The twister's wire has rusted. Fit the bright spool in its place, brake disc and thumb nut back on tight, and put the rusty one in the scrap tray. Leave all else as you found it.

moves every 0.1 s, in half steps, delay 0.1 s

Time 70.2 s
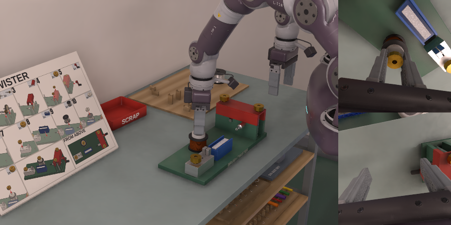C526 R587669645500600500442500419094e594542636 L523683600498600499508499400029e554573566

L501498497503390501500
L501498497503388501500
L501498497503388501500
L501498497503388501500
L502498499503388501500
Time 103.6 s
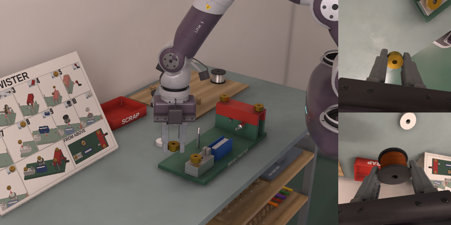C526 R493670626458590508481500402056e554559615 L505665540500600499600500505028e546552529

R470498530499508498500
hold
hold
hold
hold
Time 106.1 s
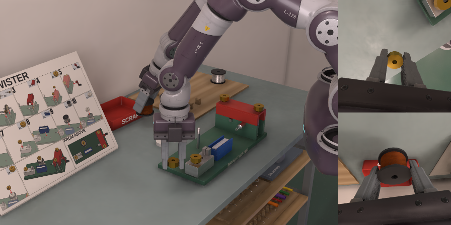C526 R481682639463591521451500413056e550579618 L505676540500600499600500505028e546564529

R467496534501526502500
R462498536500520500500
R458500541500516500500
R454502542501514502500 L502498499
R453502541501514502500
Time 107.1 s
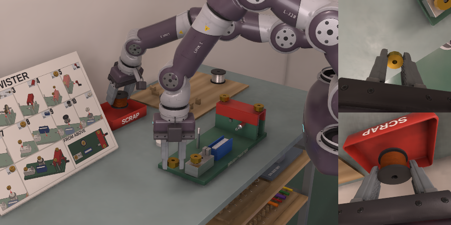C526 R461684657472591531426500432056e542611623 L505676540500600499600500505028e546564529

hold
hold
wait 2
R505496497
hold
hold
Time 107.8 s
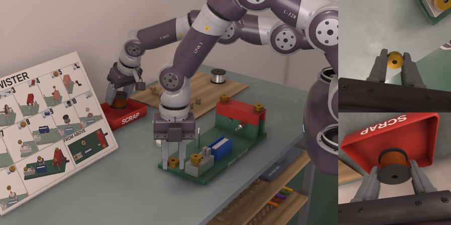C526 R461685657472591531426500432056e542612623 L505676540500600499600500505028e546564529

hold
R504498498
R506502499
R506506499
R506508499501502502500
R505508497
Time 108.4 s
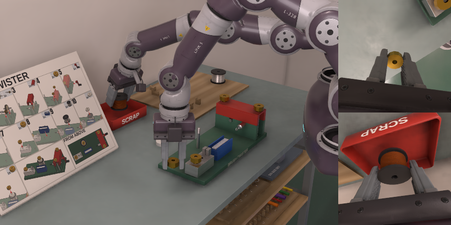C526 R461686657471591531426500432056e542612623 L505676540500600499600500505028e546564529

R505506497
R505506497
R505508497
R504508498
R504506498
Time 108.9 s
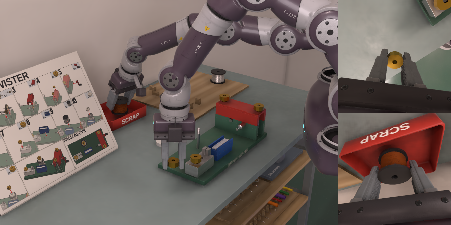C526 R462689657471590532426500433056e542613623 L505676540500600499600500505028e546564529

R504508498
R504508500
R504508500
R504504500500500500500
R504504498
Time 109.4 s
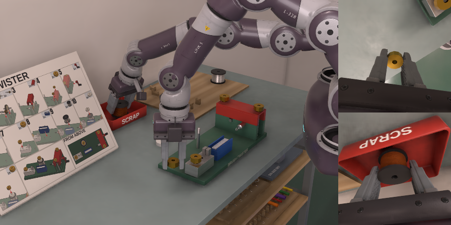C526 R462692657471590532426500433056e542616623 L505676540500600499600500505028e546564529

R504504498
R504504498
R504502498
R504502498
R502500499
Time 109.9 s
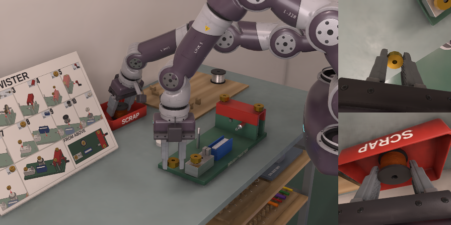C526 R462694657471590532426500433056e542619623 L505676540500600499600500505028e546564529

R502500499
R504502498
R504496498
hold
hold
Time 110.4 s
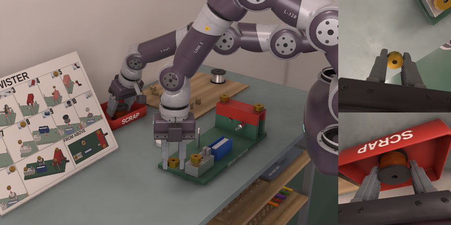C526 R461695657471591532426500433056e542620623 L505676540500600499600500505028e546564529

hold
hold
hold
R504498500500500500521
hold
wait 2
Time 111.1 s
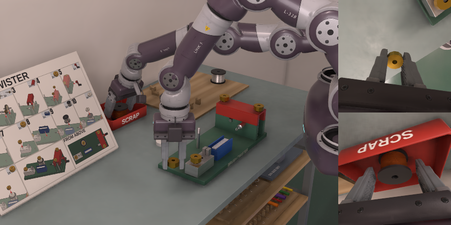C526 R461695657472591531426500433077e542620623 L505676540500600499600500505028e546564529

R504494498
R505486497
R508474498
R512458497
R514448497
R519446498500502500500
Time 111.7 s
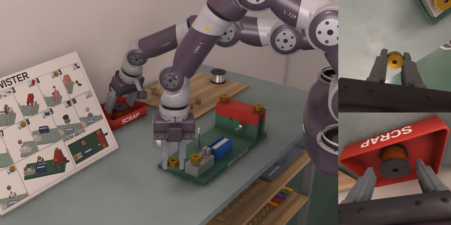C526 R462690657471590532426500433077e542612623 L505676540500600499600500505028e546564529

R524450499499506498500
R535456503499510498500
R544460508500514500500
R548464508500514500500
R548468508499514498500
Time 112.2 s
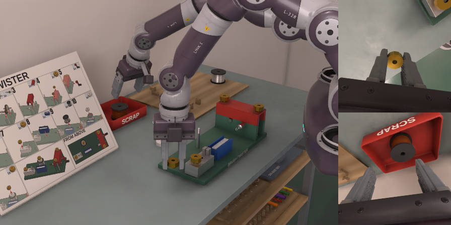C526 R469678657473590533422500438077e545594623 L505676540500600499600500505028e546564529

R538476506499512498500
R526482503499508498500
R514490502
R507496501502502499500
hold
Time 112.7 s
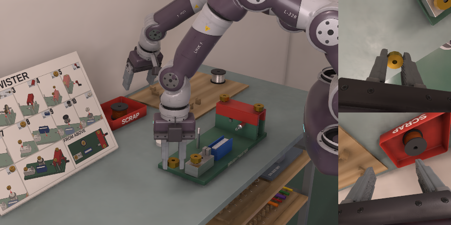C526 R477672659476591535417500445077e549584623 L505676540500600499600500505028e546564529

hold
hold
hold
R500498500
hold
R500498500
